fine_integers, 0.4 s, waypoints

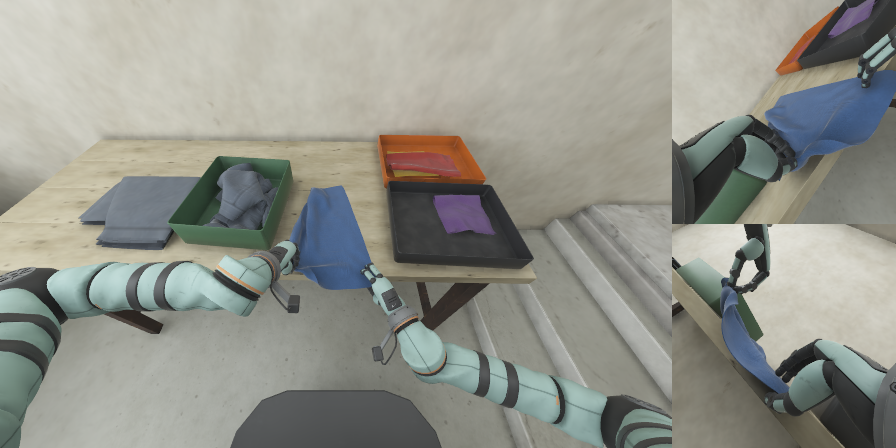R 424 -78 798, 70 31 -64, 58 26 77, 25, tips 13 20 104, 17 57 105, 4 58 105. L 424 100 860, 17 -4 -99, -96 24 -17, 0, tips 13 -35 103, 17 -47 105, 3 -47 104. Base. Head 0 40. Camera 166 0 1321, 64 0 -77, 0 -100 0
42370,-7796,79775,13527,20884,9754,2483,1270,1990,10407,1744,5681,10537,355,5786,10515,42449,9972,86033,-18660,23855,-2050,0,1346,-3534,10281,1727,-4707,10504,325,-4740,10384,0,0,0,-2,6988

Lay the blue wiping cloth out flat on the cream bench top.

42367,-7894,80001,13565,20921,9729,555,1376,3272,10130,1744,4814,10330,356,5221,10404,42457,9985,86031,-18662,23854,-2051,0,1402,-4259,9996,1745,-4073,10185,336,-4608,10325,-3,0,0,-7,6988
